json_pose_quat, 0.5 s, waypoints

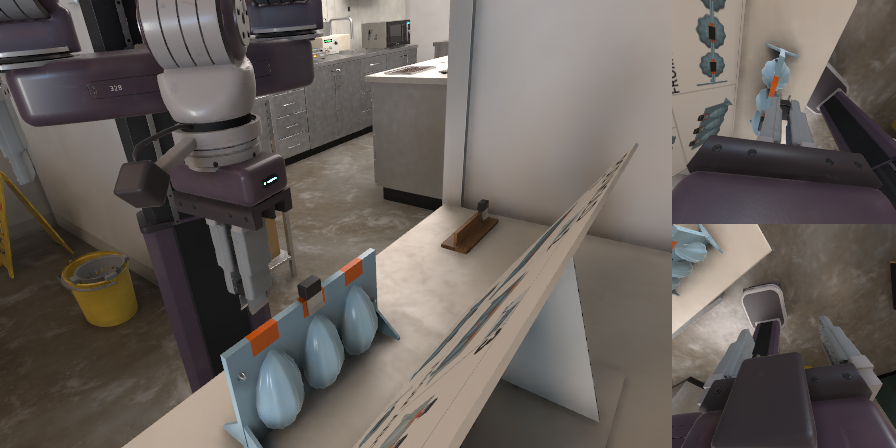R 332 -249 285, 0 0 -100, 0 -100 0, 94. L 454 -38 170, -1 1 -100, -87 -49 0, 13. Base. Camera 801 -109 388, -81 40 -44, 47 88 -7
{"right": {"position": [0.332, -0.249, 0.285], "rotation": [0.000, -1.000, 0.000, 0.001], "gripper": 0.094}, "left": {"position": [0.454, -0.038, 0.170], "rotation": [0.001, -0.863, 0.506, 0.005], "gripper": 0.013}, "base": [0.000, 0.000, 0.000]}

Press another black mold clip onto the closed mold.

{"right": {"position": [0.331, -0.249, 0.285]}, "left": {"position": [0.476, -0.046, 0.167], "rotation": [0.001, -0.828, 0.560, 0.001], "gripper": 0.000}}
